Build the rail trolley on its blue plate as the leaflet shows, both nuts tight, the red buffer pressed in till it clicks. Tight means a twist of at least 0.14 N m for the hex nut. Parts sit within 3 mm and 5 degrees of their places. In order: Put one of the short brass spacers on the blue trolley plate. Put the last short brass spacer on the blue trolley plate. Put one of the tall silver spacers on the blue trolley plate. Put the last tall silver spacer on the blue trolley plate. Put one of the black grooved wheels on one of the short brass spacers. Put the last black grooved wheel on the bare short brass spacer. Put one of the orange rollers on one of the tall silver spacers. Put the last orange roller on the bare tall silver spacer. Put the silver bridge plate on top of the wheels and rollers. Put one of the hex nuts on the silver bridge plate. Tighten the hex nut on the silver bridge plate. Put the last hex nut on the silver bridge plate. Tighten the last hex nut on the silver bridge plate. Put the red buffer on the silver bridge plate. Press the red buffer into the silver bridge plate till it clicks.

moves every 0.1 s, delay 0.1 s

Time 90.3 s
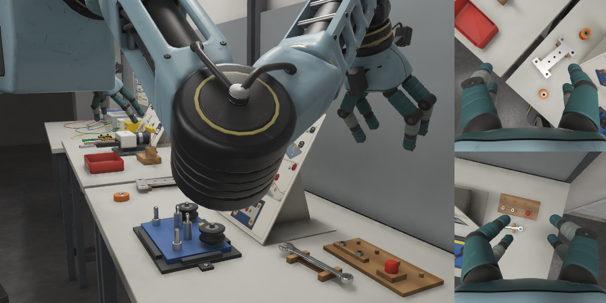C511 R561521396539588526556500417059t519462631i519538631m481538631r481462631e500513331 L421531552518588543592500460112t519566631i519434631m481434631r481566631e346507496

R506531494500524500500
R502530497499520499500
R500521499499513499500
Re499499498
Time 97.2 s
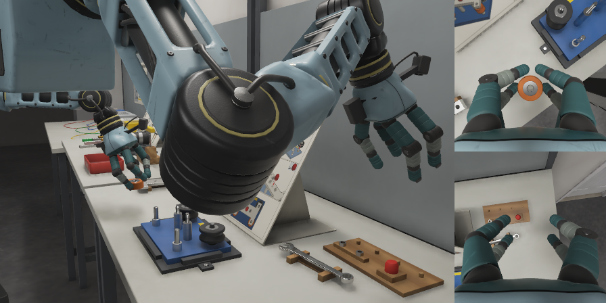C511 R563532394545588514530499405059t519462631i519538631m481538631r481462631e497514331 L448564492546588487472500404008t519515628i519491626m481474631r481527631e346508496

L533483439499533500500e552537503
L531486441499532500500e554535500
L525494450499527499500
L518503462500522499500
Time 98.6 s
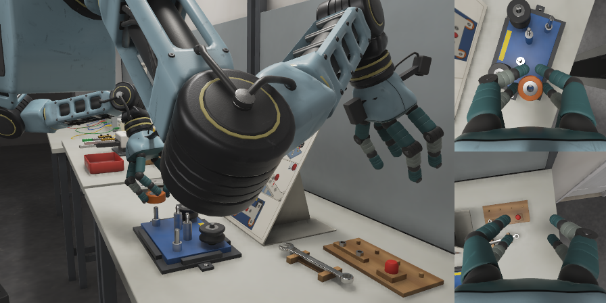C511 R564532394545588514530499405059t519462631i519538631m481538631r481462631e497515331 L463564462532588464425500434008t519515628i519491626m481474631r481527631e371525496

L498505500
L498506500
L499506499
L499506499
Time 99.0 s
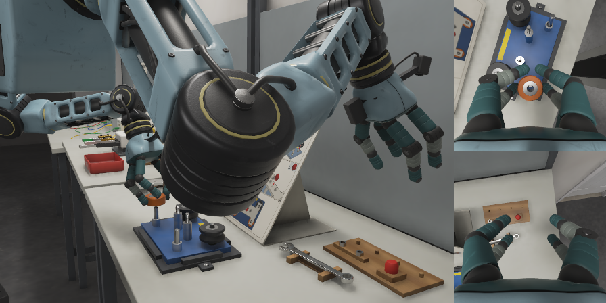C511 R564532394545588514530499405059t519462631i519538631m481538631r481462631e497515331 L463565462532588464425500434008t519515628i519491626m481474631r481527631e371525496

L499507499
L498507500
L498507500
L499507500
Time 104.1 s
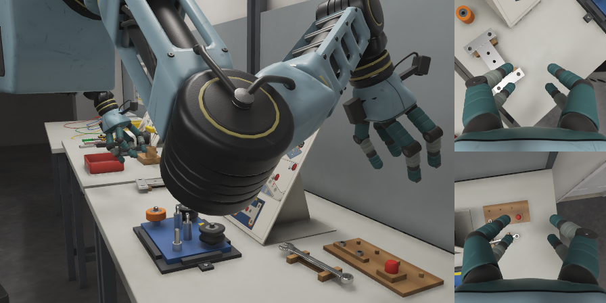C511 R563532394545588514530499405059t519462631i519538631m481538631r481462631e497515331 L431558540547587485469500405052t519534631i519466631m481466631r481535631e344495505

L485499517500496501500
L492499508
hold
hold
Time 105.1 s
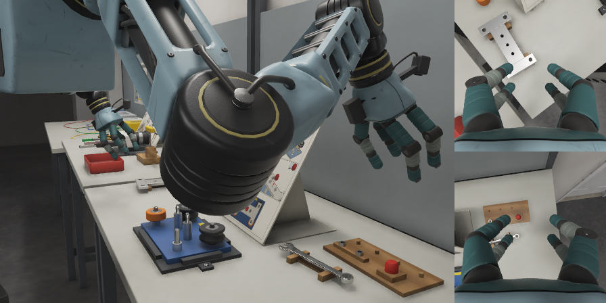C511 R563532395545588514530499405059t519462631i519538631m481538631r481462631e497515331 L425557549548587488475500403052t519534631i519466631m481466631r481535631e344495504

hold
hold
hold
B502501494
B506503479
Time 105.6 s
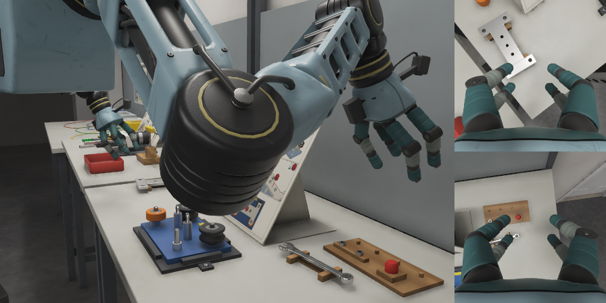C511 R563532394545588514530499405059t519462631i519538631m481538631r481462631e497515331 L426557548548587488475500403052t519534631i519466631m481466631r481535631e344495504

L500500500 B511506461
B516508446
B519510437
B519510434
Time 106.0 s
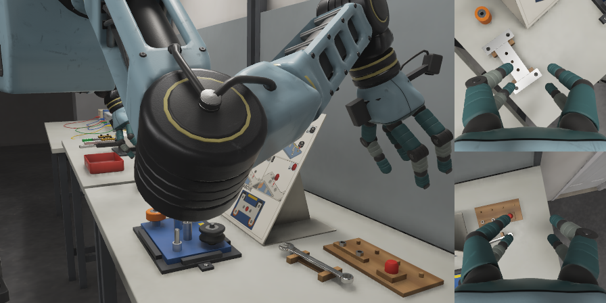C511 R563532384546588509521499402059t519462631i519538631m481538631r481462631e491515328 L441557551546587483466500406052t519534631i519466631m481466631r481535631e355495515

B518509438
B515507447
B511506462
B505503481
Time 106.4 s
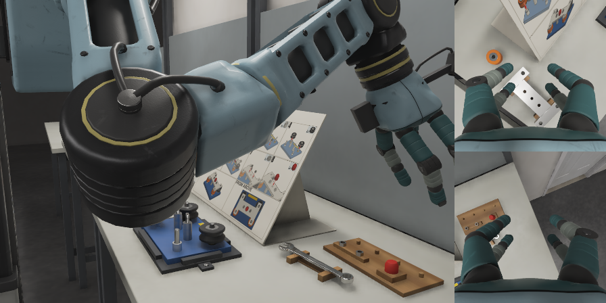C511 R560532366547588500502499400059t519462631i519538631m481538631r481462631e478515323 L472558553542587474449499414052t519534631i519466631m481466631r481535631e382495534

hold
hold
hold
hold
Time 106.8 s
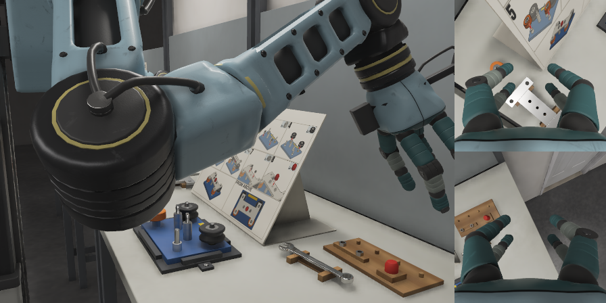C511 R559532364547588499500499400059t519462631i519538631m481538631r481462631e477515323 L475557552542587474447500415052t519534631i519466631m481466631r481535631e383495535

hold
L501496504500496500500t500503500i500497500m500498500r500502500
L501492510500492500500
L504491524500483500500
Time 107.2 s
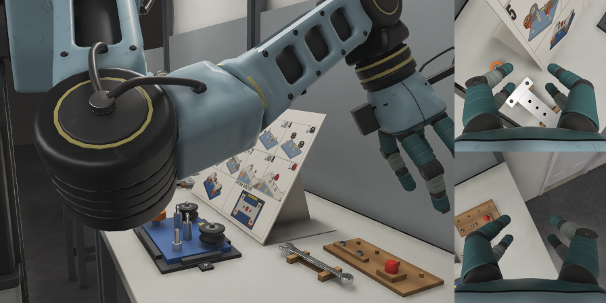C511 R560532364547588499500499400059t519462631i519538631m481538631r481462631e477515323 L475557553542587474448500415053t519534631i519466631m481466631r481535631e383495535

L509495539500475499500
L517504550500468499500
L523514554500465499500
L530524551501463499500e532516507
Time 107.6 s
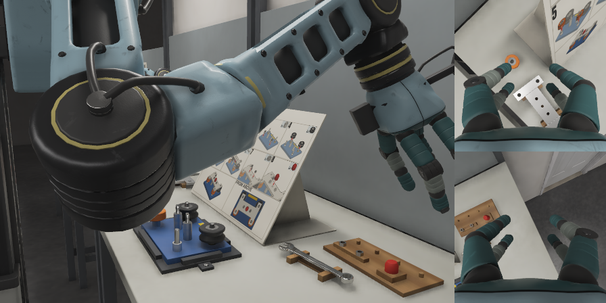C511 R559532363547588499500499400059t519462631i519538631m481538631r481462631e477515323 L478556563547587484470499405057t519537631i519463631m481464631r481536631e386494536

L534530542501464499500e536527501
L536528520501466499500e533530496
L534522499502470500500
L527516482502474500500
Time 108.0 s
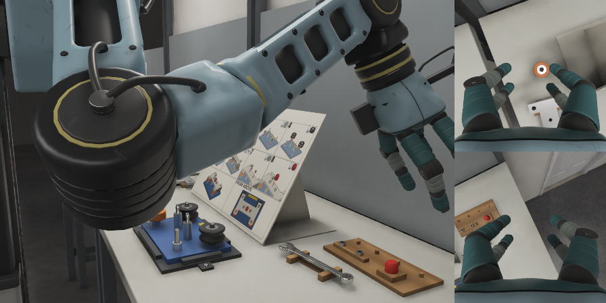C511 R559532364547588499500499400059t519462631i519538631m481538631r481462631e477515323 L490566579549587505514498401057t519537631i519463631m481464631r481536631e399503537

L519513475502478499500
L510515479501485499500
L504516488
L501513495
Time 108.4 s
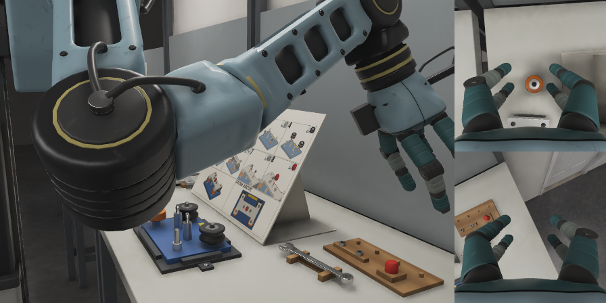C511 R559532363547588499500499400059t519462631i519538631m481538631r481462631e477515323 L496570573547587517535500407057t519537631i519463631m481464631r481536631e400507535

hold
hold
hold
hold
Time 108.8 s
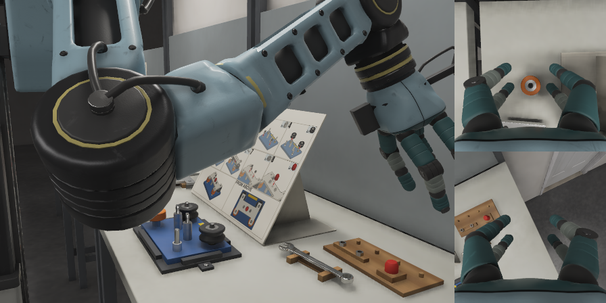C511 R559532364547588499500499400059t519462631i519538631m481538631r481462631e477515323 L497573572547587519538500407057t519537631i519463631m481464631r481536631e401509534

L499504499
L500510499
L500518499
L500522499
L499520499
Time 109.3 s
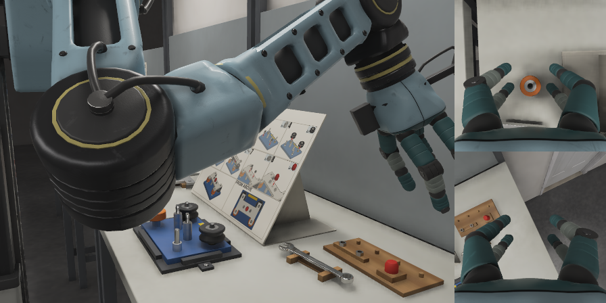C511 R559532364547588499500499400059t519462631i519538631m481538631r481462631e477515323 L497576572546587519538500407057t519537631i519463631m481464631r481536631e402510533

L498516499
L498509499501500499500
hold
hold
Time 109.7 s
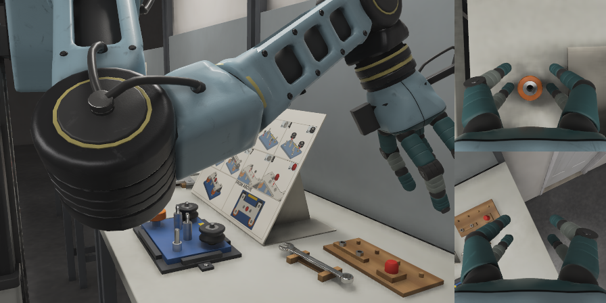C511 R559532364547588499500499400059t519462631i519538631m481538631r481462631e477515323 L497582571547586519537500407057t519537631i519463631m481464631r481536631e403513531

L500499500500500500500
hold
hold
hold
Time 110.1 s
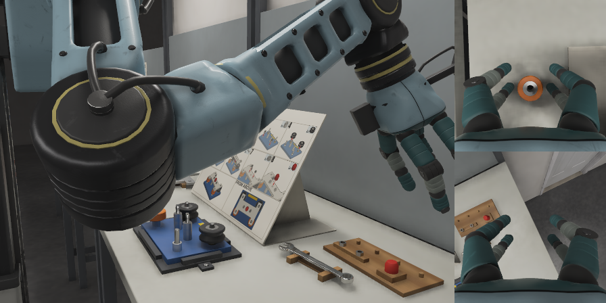C511 R559532364547588499500499400059t519462631i519538631m481538631r481462631e477515323 L497582571547586519537500407057t519537631i519463631m481464631r481536631e403513531

L499500499t500488500i500512500m500512500r500488500
hold
Lt500488500i500512500m500512500r500488500
L499500499t500488500i500513500m500509500r500491500
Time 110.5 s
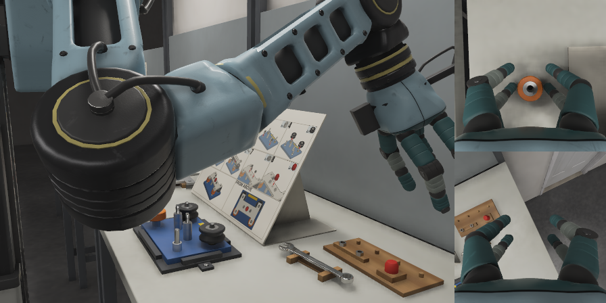C511 R559532364547588499500499400059t519462631i519538631m481538631r481462631e477515323 L497582571547586519537500407042t519528631i519471631m481471631r481529631e404513531

Lt500499500i500503499m500505499r500496499
Lt500499499i500506498m500511497r500490497
Lt500497498i500510496m500517495r500483495
Lt500493497i500513495m500520494r500480494
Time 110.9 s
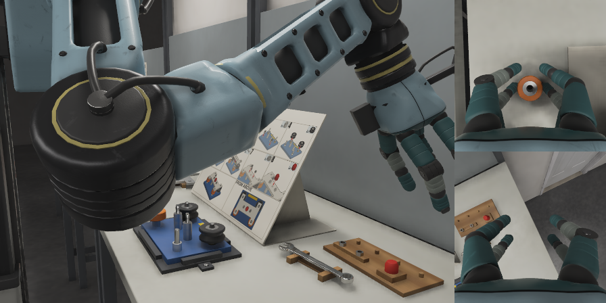C511 R559532364547588499500499400059t519462631i519538631m481538631r481462631e477515323 L497582571547586519537500407027t519522631i519479631m481472632r481528632e403513531

Li500510496m500520494r500481494
Li500505498
Li500501499
hold
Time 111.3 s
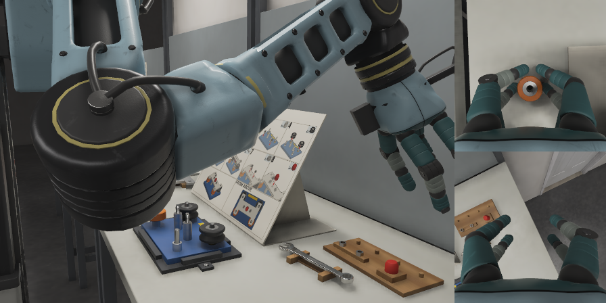C511 R559532364547588499500499400059t519462631i519538631m481538631r481462631e477515323 L497583571547586519537500407008t519515628i519491626m481473631r481527631e403513531

hold
L499495499
L498489499500501500500
L498476501500504500500
L494466502500509500500
L484456503500518500500e479469516
